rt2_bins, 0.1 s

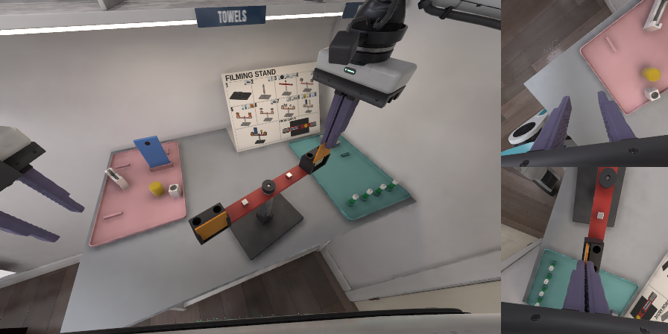R 433 -195 1115, 4 -5 -100, 85 53 0, 2. L 300 340 1057, 0 0 -100, 98 -19 0, 45. Base. Head -3 48. Camera 149 -4 1354, 67 -3 -74, -5 -100 0

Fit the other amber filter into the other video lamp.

0 128 127 127 128 128 128 249 128 128 128 128 128 128 164 128 128 128 128 128
